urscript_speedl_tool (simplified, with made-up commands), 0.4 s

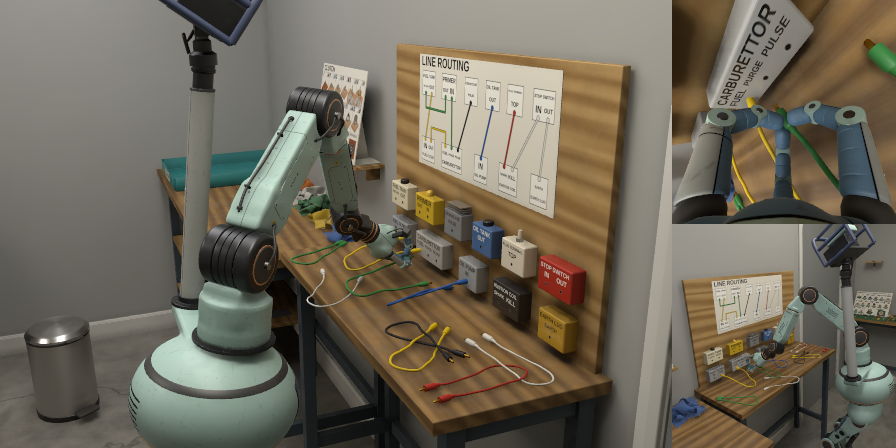R 177 669 1836, 66 62 43, -52 78 -34, 8, tips 0 -9 130, 13 5 132, -12 5 132. Base. Camera 714, -1 29 96, 100 2 0

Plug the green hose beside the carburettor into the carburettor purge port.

speedl(in_tool([0.019, -0.033, 0.044, 0.01, 0.11, 0.09]), a=5)
rq_move(255)
set_thumb([0.000, 0.000, 0.000])
set_index([0.000, 0.000, 0.000])
set_middle([0.000, 0.000, 0.000])
set_base([0.000, 0.000, 0.000])
